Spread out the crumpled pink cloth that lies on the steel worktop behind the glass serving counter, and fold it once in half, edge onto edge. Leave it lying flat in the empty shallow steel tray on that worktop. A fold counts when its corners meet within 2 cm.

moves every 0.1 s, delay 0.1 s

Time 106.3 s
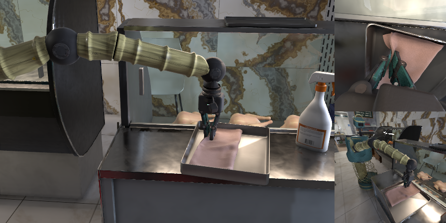C522 R536647549500600500595500469007e418566538

R498499501500500500506
R496499502
R496497502
R498496501
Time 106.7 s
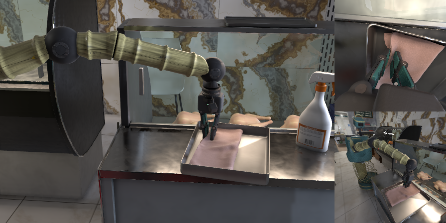C522 R535647549500600500595500469013e417565538

R500496500
R500496500500500500493
R500497500500500500493
R501498500500500500494
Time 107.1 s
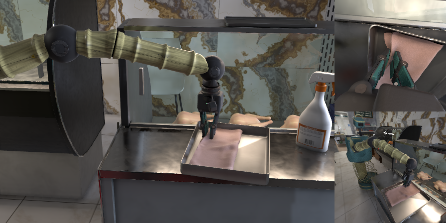C522 R535646550500600500595500469011e417564538

hold
R500500500
hold
R499499500500500500490
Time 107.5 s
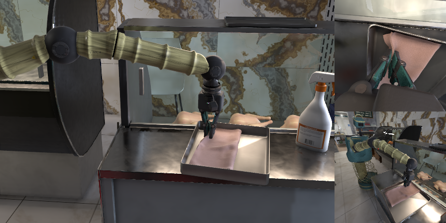C522 R535646549500600500595500469005e417565538

hold
hold
hold
hold
R499498502
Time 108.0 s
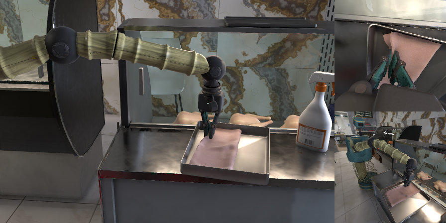C522 R535646549500600500595500469005e417565538

R498498503
R498497503
hold
hold
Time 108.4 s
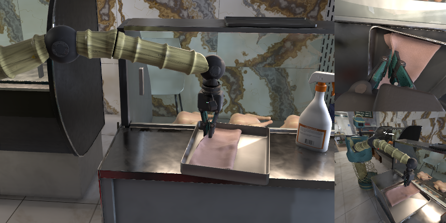C522 R535645550500600500595500469005e417564538

hold
R497499499500499499500
R495498499500498498500
R495496499499498497500
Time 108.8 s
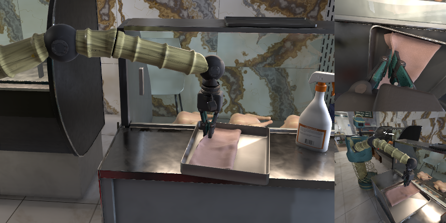C522 R534645550501600500595499470005e417563538

R495497498499498497500
R495498498499497498500
R495498498499497498500
hold
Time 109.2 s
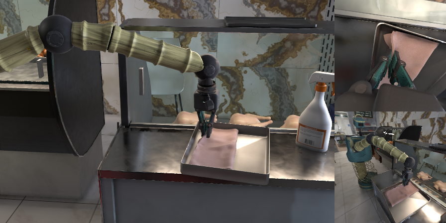C522 R532645549504600499596496474005e414556537

hold
hold
hold
R499499500
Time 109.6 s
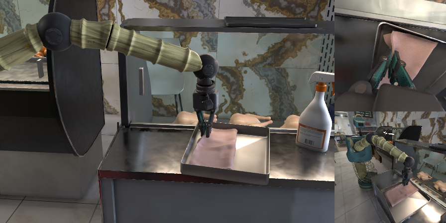C522 R532644549505600499596495474005e414555537

R499497500
R501490500
R502483500
R502480500
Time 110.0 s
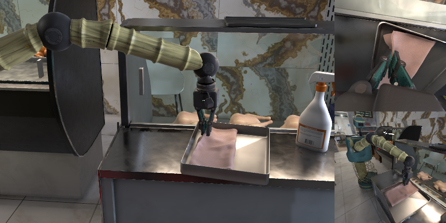C522 R533642549505600499596495474005e413554536

R501481499
R498486499500499499500
R495491499500498499500
R493495499500497500500
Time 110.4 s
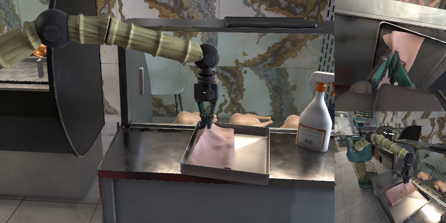C522 R532635548505600499597495475005e413552536

R493499499
R494507499500499501500
R495512500500499502500
R497514501500499502500
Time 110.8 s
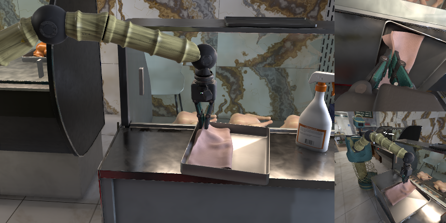C522 R530637548504600499597496477005e411549535

R498513501500500502500
R498512501501500502500
R498511501501500502500
R498507500
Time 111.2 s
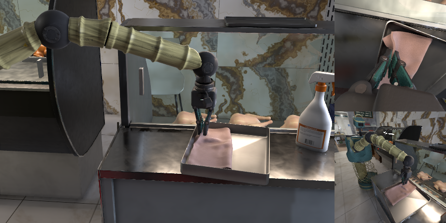C522 R529643548501600500597499477005e413553535

R499502500
R499498500500499500500
hold
hold
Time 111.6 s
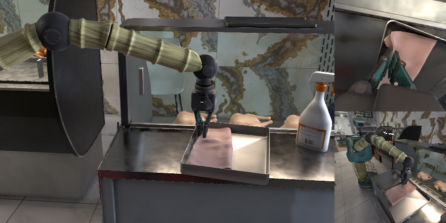C522 R529644548500600500597500478005e413554535

hold
hold
R500498500500500500510
R501498500
hold
